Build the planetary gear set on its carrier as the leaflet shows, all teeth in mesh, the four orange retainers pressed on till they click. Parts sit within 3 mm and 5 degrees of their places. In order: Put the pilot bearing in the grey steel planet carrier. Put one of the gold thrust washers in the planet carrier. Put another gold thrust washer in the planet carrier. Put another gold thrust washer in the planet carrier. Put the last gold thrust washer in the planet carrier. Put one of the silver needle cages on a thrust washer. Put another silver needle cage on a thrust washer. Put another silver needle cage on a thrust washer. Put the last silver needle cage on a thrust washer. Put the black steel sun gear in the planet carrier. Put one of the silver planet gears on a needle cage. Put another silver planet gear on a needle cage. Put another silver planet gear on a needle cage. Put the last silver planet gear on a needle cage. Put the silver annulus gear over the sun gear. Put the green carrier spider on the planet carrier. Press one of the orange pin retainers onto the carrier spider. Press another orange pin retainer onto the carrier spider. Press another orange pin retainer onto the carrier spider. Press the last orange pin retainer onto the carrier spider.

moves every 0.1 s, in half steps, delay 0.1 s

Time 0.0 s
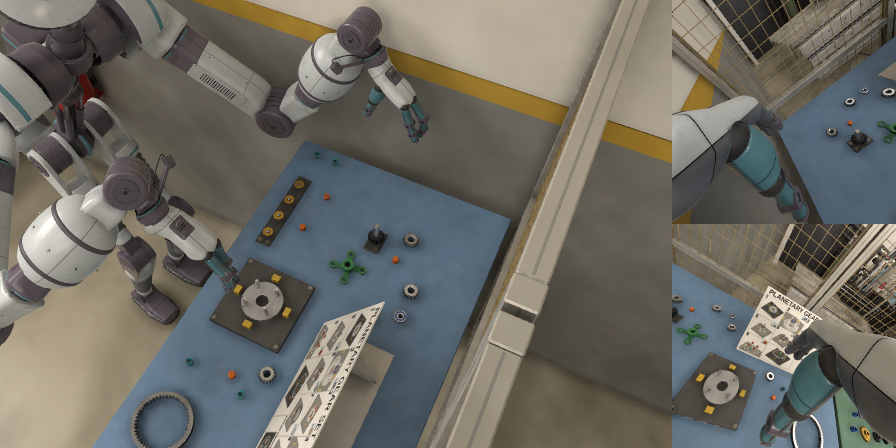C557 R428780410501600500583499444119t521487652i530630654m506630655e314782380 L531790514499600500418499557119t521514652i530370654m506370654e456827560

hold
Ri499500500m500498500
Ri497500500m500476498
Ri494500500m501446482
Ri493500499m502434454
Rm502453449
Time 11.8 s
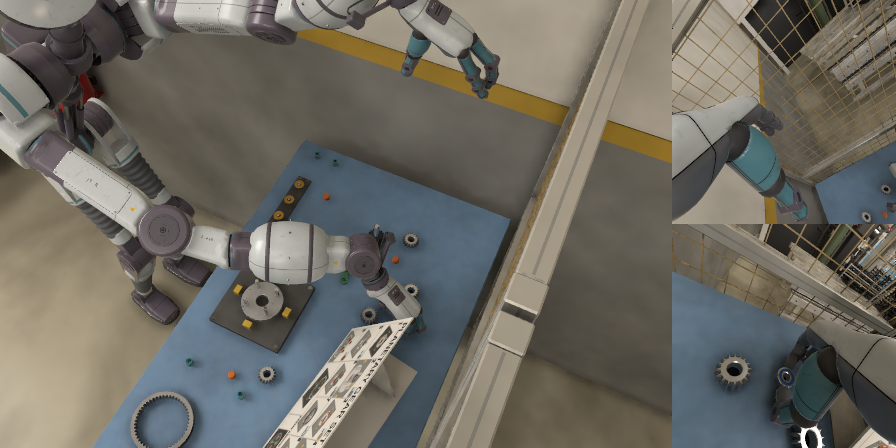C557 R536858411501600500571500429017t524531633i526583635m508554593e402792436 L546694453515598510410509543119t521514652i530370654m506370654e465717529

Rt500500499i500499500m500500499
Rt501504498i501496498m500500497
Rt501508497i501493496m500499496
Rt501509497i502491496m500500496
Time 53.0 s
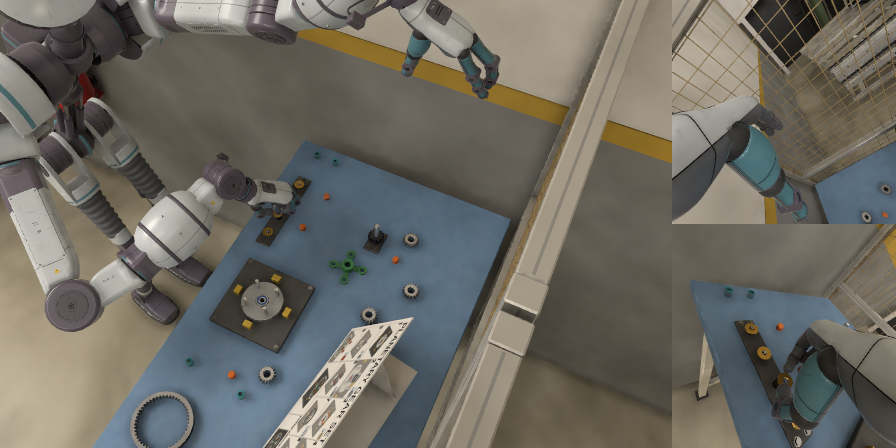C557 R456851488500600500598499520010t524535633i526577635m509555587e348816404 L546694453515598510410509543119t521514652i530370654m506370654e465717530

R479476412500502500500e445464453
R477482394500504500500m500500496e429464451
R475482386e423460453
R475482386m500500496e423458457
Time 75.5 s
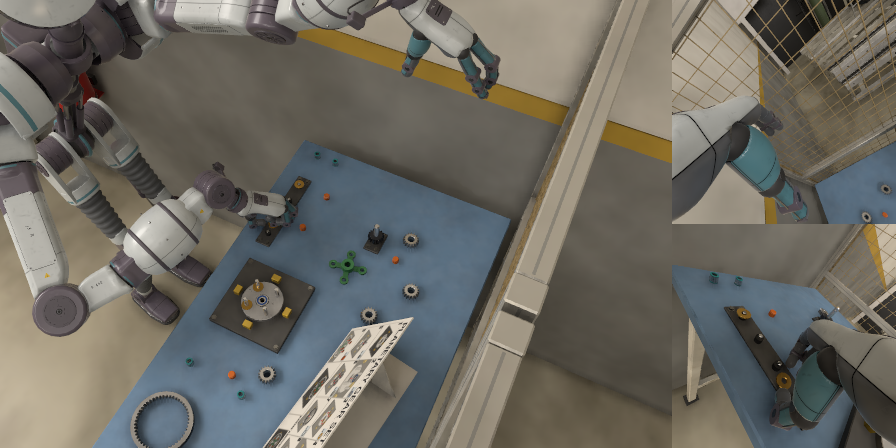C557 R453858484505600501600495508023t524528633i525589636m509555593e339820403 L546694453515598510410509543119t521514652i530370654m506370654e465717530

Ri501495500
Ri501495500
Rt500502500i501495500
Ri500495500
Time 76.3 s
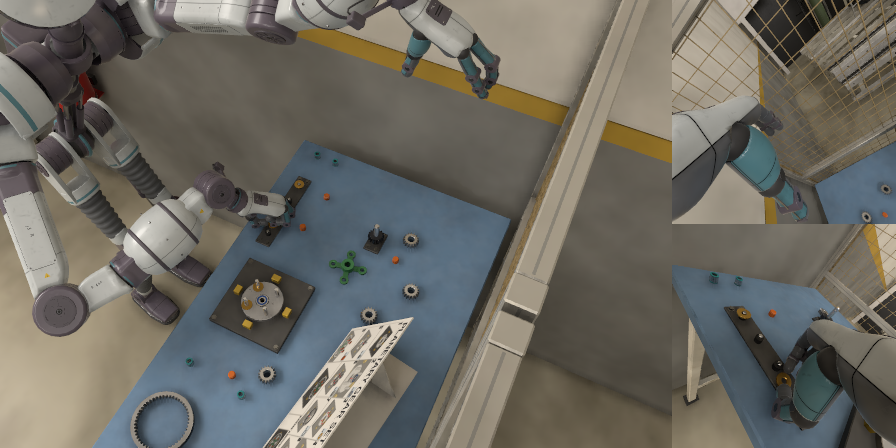C557 R453858484505600501600495508010t524535633i526576636m509555593e339820403 L546694453515598510410509543119t521514652i530370654m506370654e465717530

Rt500499500i501495500
Ri500495500
R500502500i500495500
Rt500501500i500498500
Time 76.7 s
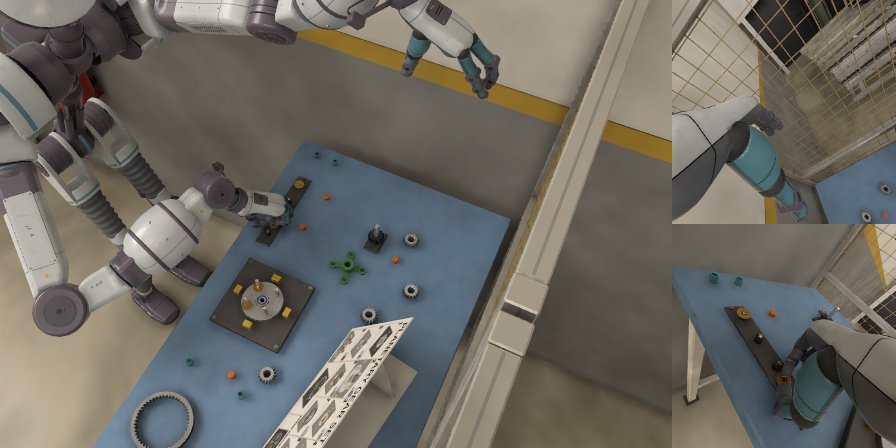C557 R453858484505600501600495508006t524536634i527570636m509555593e339820403 L546694453515598510410509543119t521514652i530370654m506370654e465717530

Rt500504499i500499499m500500499
Rt500506498i500498498m500499496
Ri501497498
Rt501504499i501496499m500500496
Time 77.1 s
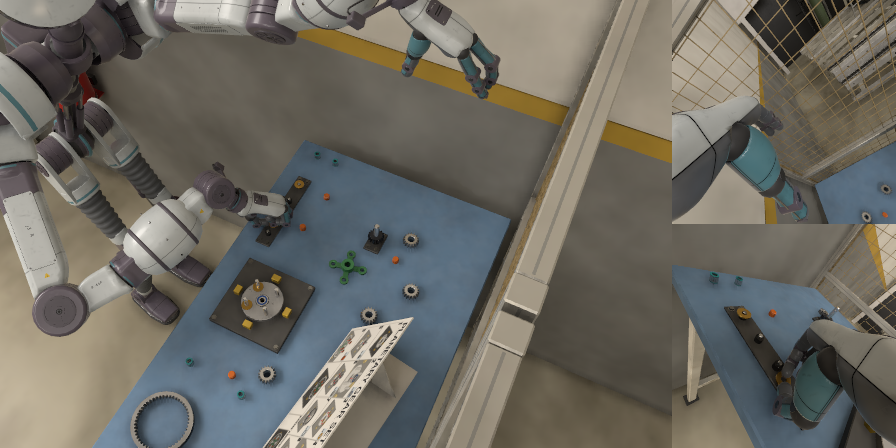C557 R453858484505600501600495508002t524539633i528567635m509554591e339821403 L546694453515598510410509543119t521514652i530370654m506370654e465717530

Rt500503500m500500496
Rt500502501i500500502m500500505
Rt499504501i499501502
Rt500505501
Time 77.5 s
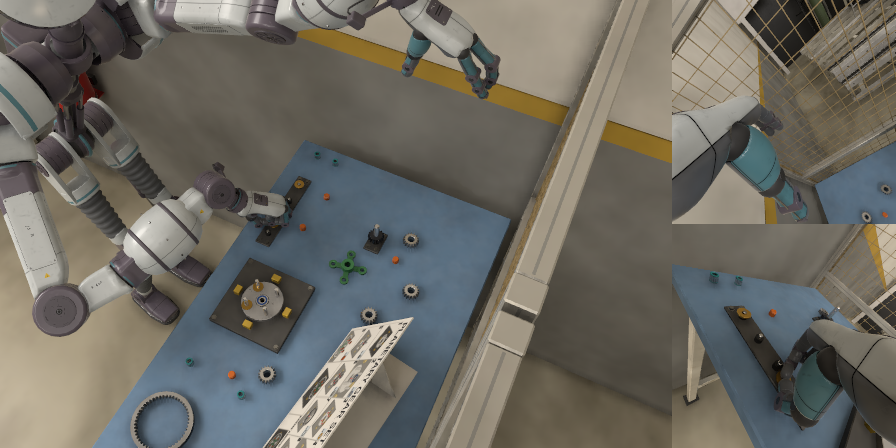C557 R453858484505600501600495508000t524543632i529564634m509554588e339821403 L546694453515598510410509543119t521514652i530370654m506370654e465717530

Rt500505501
Rt500505500
Rt500502500
R500498500t500502499i500498499m500500499
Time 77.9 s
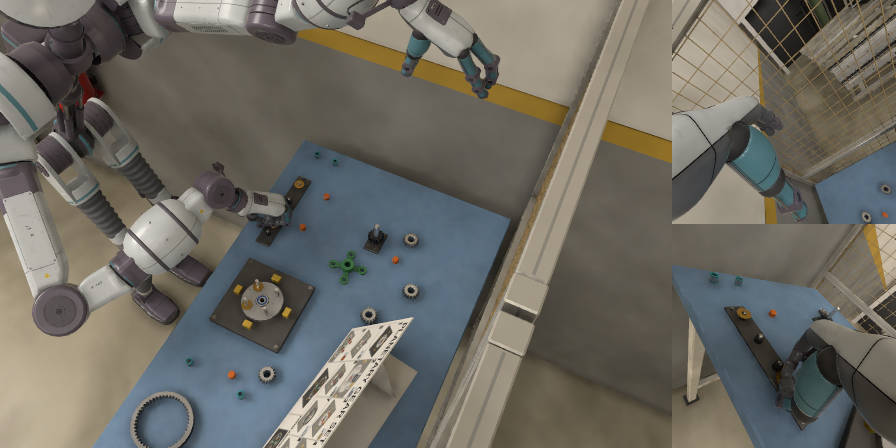C557 R453858484505600501600495508000t524548634i528565635m509554593e339820403 L546694453515598510410509543119t521514652i530370654m506370654e465717530

R500492500t501502498m500500498
R500482500t500496499i499504499
R500474498500498500500t500487501i498516500m499500500
R500472494500490500500t500485499i497521500
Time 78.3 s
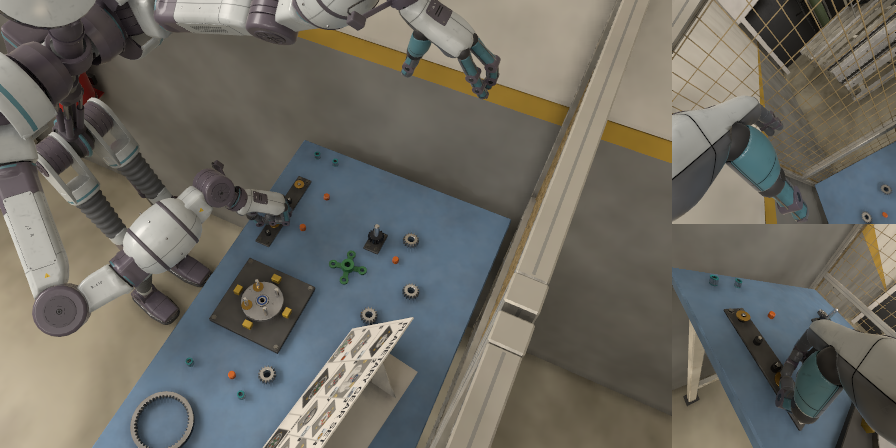C557 R453855484505600501600495508000t524546633i528567635m509554592e339820403 L546694453515598510410509543119t521514652i530370654m506370654e465717530

R500476490500482500500t500485500i498517500
R500482488500478500500
R500488488500480500500
R500494492500488500500
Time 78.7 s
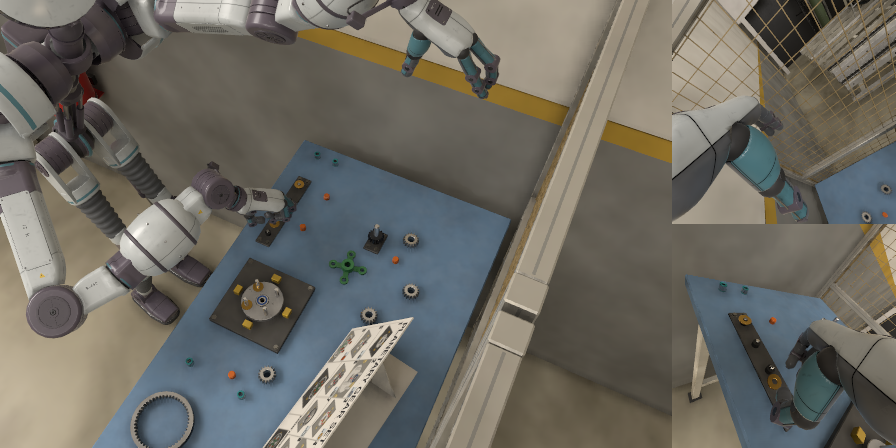C557 R453851482505600501598495520021t524530633i525587635m508554592e339816400 L546694453515598510410509543119t521514652i530370654m506370654e465717530

hold
hold
R500500502
R504508510500506502500
R506518518500510506500
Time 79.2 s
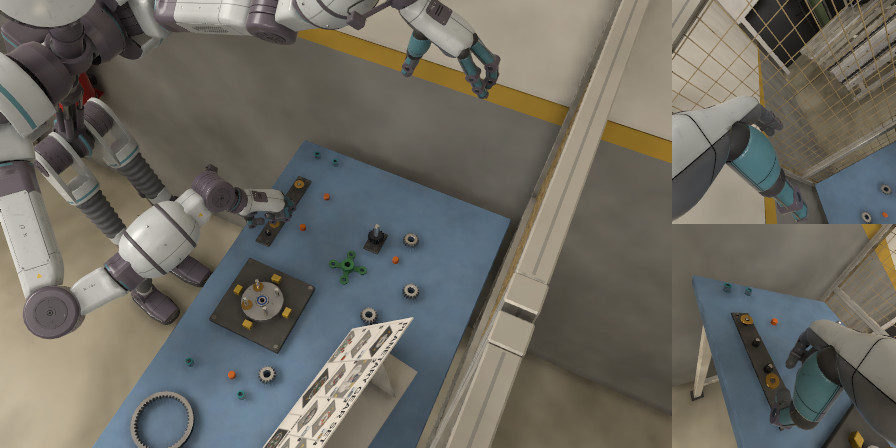C557 R453851481505600501597495524021t524529633i525587635m508554592e339814398 L546694453515598510410509543119t521514652i530370654m506370654e465717530

R506526516500510504500
R504528508500504502500
R500524500
R498516498
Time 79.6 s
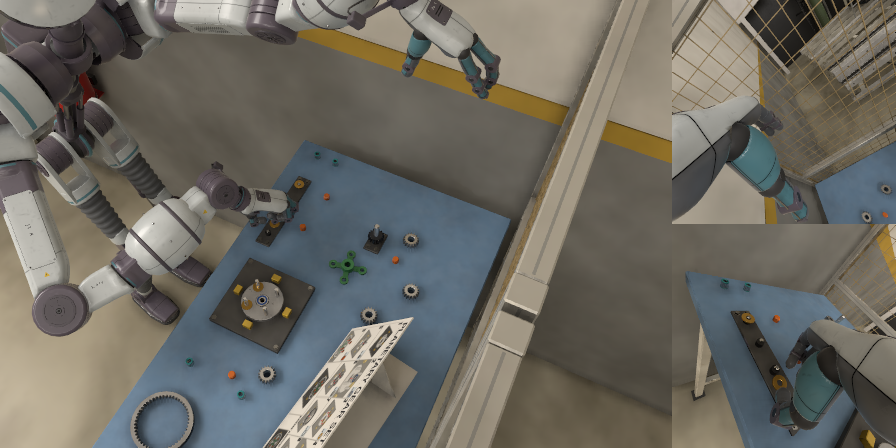C557 R454855484502600501598497518021t524529633i525587635m508554592e341817401 L546694453515598510410509543119t521514652i530370654m506370654e465717530

hold
R500504500
hold
hold
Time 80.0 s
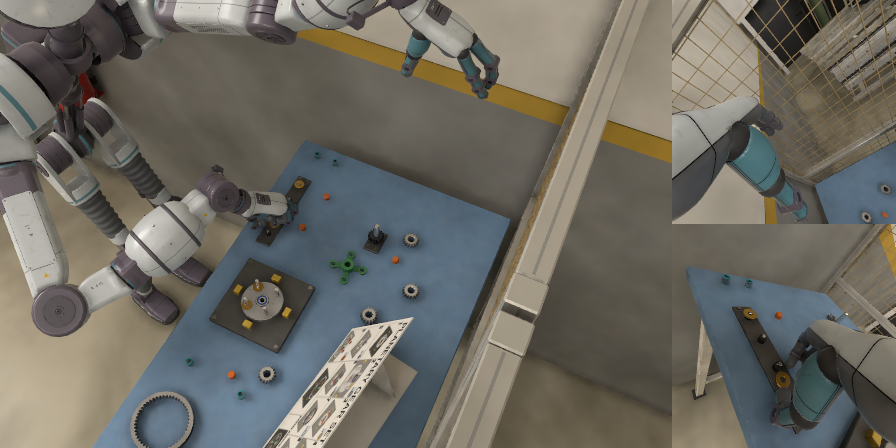C557 R453857484503600501598497519021t524529633i525587635m508554592e340818402 L545694453515598510410509543119t521514652i530370654m506370654e465717530

hold
hold
R500502500
hold
R500504500
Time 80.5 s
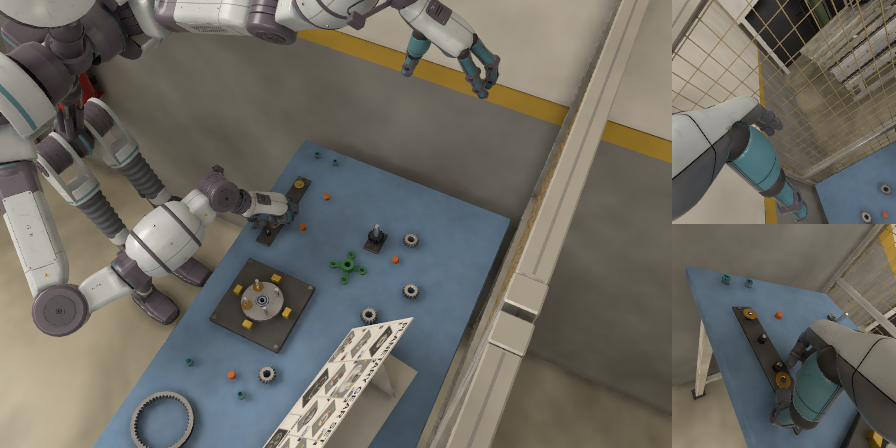C557 R454857484502600501598497519021t524529633i525587635m508554592e340818402 L546694453515598510410509543119t521514652i530370654m506370654e465717530

R500504500
hold
R500502500
hold
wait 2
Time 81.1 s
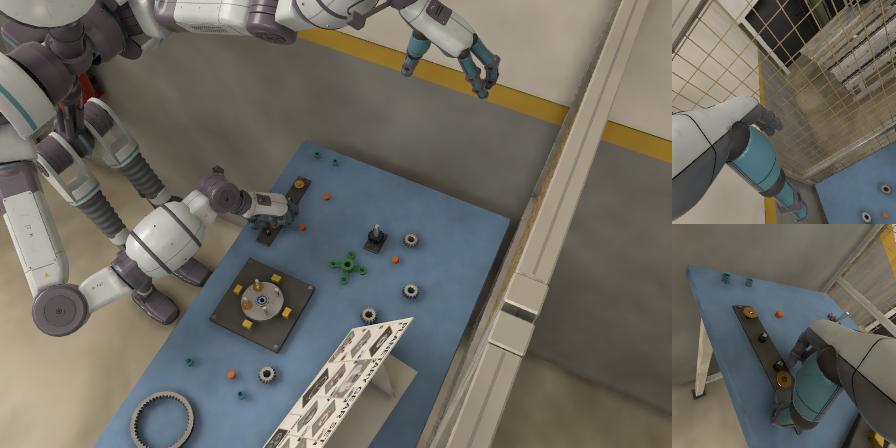C557 R454858484502600501598497519021t524529633i525587635m508554592e340819402 L546694453515598510410509543119t521514652i530370654m506370654e465717530

R500502500
R500504500
R500504500
R500504500
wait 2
Ri500501501
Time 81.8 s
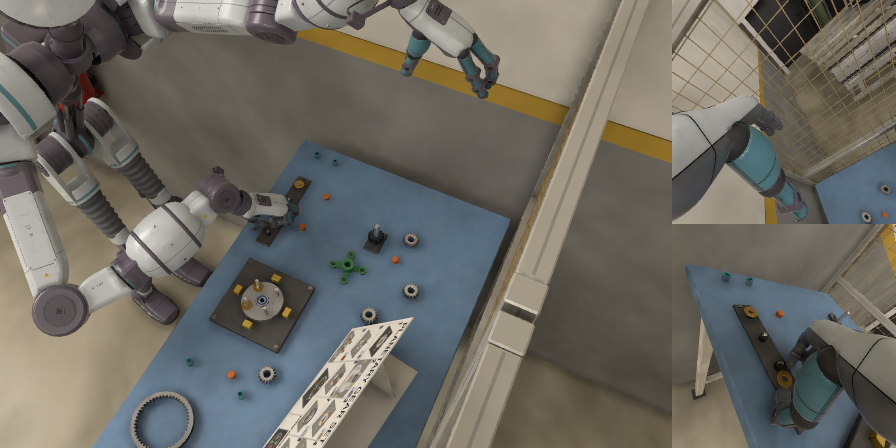C557 R454859484503600501598497519022t524529633i525587635m508554592e340819402 L546694453515598510410509543119t521514652i530370654m506370654e465717530

hold
Rt501499501
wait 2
Rt500503500i500497500
Rt500505500i501495500
hold
Ri501495500
R500502500i500496500
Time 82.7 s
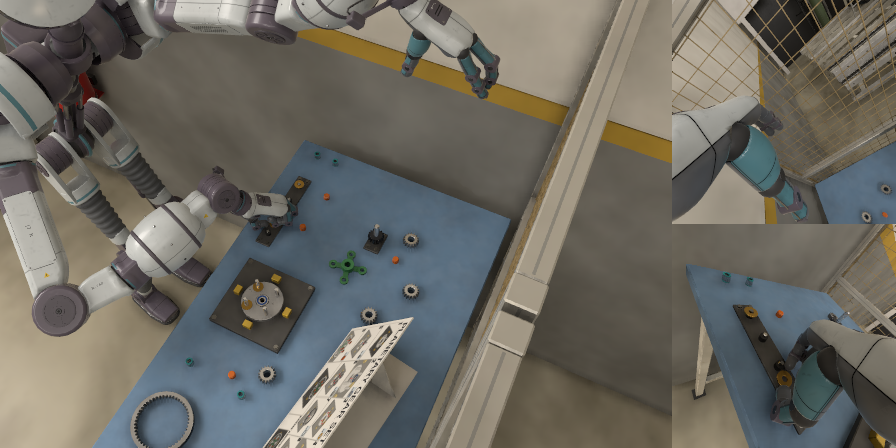C557 R454859484503600501598497519015t524533633i526583635m508554592e340819402 L546694453515598510410509543119t521514652i530370654m506370654e465717530

Rt500502500i500496500
Rt500502500i500496500
Rt500503500i501496500
Rt500503501i501496501
Rt500499500i500500501
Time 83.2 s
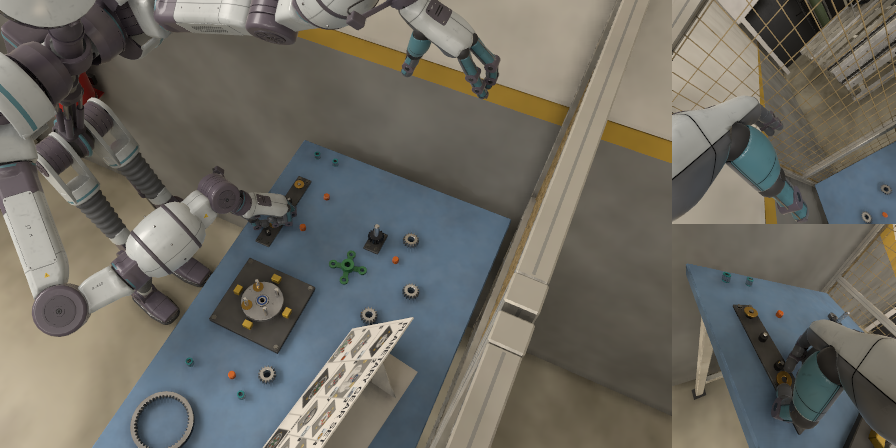C557 R454859484502600501598497519010t524535633i527578635m508554592e340819402 L546694453515598510410509543119t521514652i530370654m506370654e465717530

Rt500501499i500499499
Rt500503498i500497498m501500496
Rt500504499i500496499
Rm500500496
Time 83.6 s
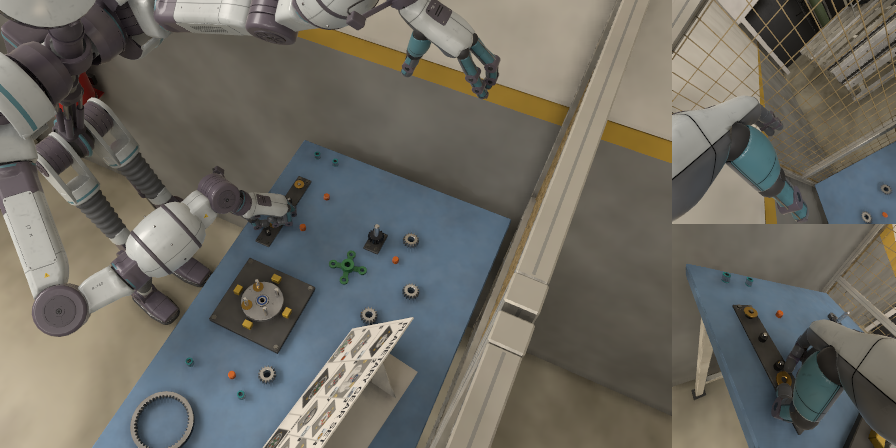C557 R454859484503600501598497518010t525536633i527577635m508554591e340819402 L546694453515598510410509543119t521514652i530370654m506370654e465717530

Rm500500496
R500500500m500500496
R500496500i501496498m500500496
R500492500m500500496
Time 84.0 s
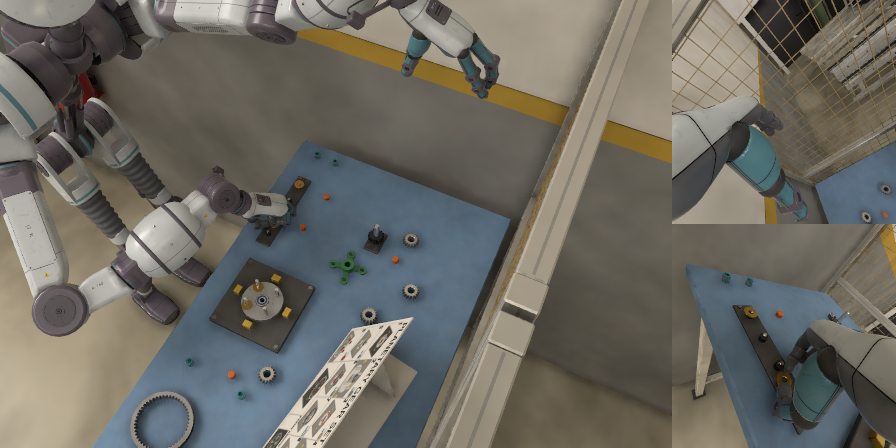C557 R454858484503600501598497519010t524536633i526577636m509554585e340819402 L546694453515598510410509543119t521514652i530370654m506370654e465717530

R500486500
R500482500m500501497
R500480500
R500478500
